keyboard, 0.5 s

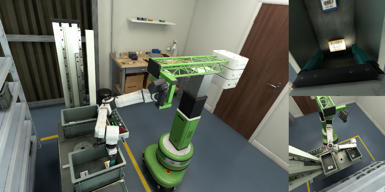R -111 882 637, -7 100 -5, -45 1 89, 94. Camera 986, 7 52 85, 99 -13 0

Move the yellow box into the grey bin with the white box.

> d1 f15 i1
